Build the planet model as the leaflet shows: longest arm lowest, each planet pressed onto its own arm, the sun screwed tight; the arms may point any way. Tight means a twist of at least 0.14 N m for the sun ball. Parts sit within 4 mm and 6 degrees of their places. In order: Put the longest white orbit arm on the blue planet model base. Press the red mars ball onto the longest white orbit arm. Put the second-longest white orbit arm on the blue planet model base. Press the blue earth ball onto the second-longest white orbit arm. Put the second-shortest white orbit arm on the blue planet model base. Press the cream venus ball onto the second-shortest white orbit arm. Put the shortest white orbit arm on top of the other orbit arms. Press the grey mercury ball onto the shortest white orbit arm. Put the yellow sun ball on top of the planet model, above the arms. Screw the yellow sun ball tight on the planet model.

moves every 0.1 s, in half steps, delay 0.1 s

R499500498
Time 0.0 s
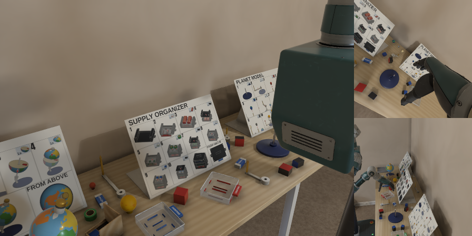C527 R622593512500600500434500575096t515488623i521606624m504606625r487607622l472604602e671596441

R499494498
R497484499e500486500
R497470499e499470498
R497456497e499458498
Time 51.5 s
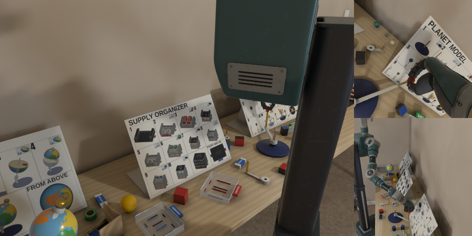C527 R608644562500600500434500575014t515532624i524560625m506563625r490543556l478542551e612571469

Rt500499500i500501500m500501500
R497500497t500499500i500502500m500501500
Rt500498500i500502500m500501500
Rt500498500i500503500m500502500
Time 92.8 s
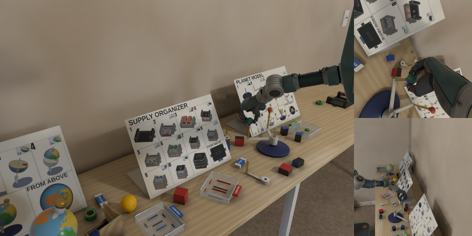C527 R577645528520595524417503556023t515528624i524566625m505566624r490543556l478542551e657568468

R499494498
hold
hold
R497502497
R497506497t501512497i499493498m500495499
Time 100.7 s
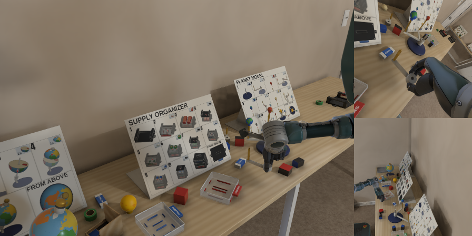C527 R581662465500600500544500590025t515529624i524568625m506568625r490543556l478542551e650597432

R529472558
R538466574
R541464584e536466543
R545464591e535462546
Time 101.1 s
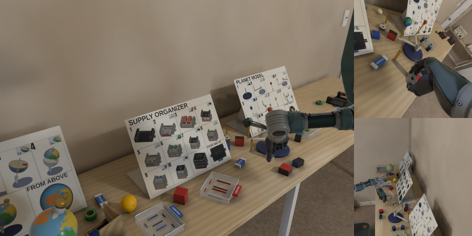C527 R586657477500600500544500590025t515529624i524568625m506568625r490543556l478542551e655593438

R546466593e531462540
R545466591e528464537
R542464589e524464537
R540464588e519466534
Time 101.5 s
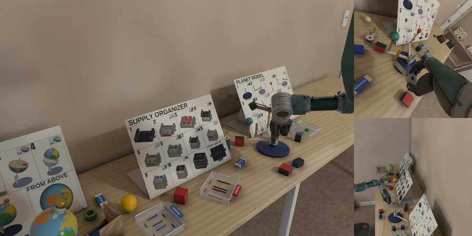C527 R596649498500600500544500590025t515529624i524568625m506568625r490543556l478542551e662586447

R536466587e512468532
R530472577
R525478561
R520490544
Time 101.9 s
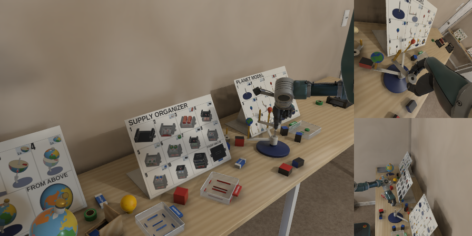C527 R604643516500600500544500590025t515529624i524568625m506568625r490543556l478542551e665579453

R513504529
R507512515
R501512502
R499508496
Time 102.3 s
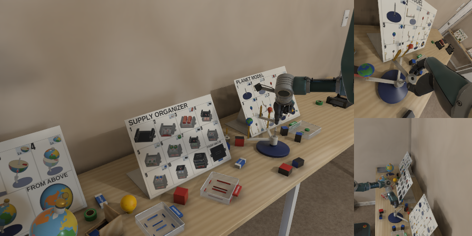C527 R607643524500600500544500590025t515529624i524568625m506568625r490543556l478542551e664578455

hold
hold
hold
R497508497
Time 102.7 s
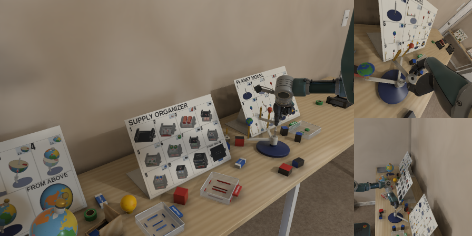C527 R607644524500600500544500590025t515529624i524568625m506568625r490543556l478542551e664578455

R497516497
R497522497
R497522499
R499522498
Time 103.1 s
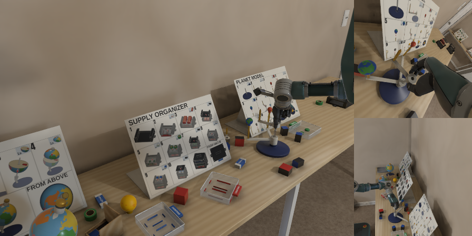C527 R607648524500600500544500590025t515529624i524568625m506568625r490543556l478542551e662579454

R499520498
R499522496
R499524496
R499532496
